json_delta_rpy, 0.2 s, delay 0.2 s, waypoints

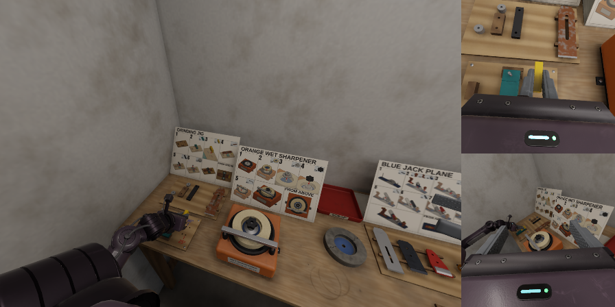R 473 -190 467, 28 94 -19, 92 -32 -24, 110. L 394 441 79, 69 15 -71, 21 -98 0, 13. Base. Camera 129 44 723, 70 42 -58, 51 -86 0

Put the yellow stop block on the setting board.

{"left": {"position": {"x": -21.4, "y": -26.7, "z": -34.0}, "rotation": {"roll": 0.1, "pitch": 0.0, "yaw": 0.4}, "grip": 0.00}, "base": {"forward": 0.1, "left": 0.2, "turn_left": 0.0}}
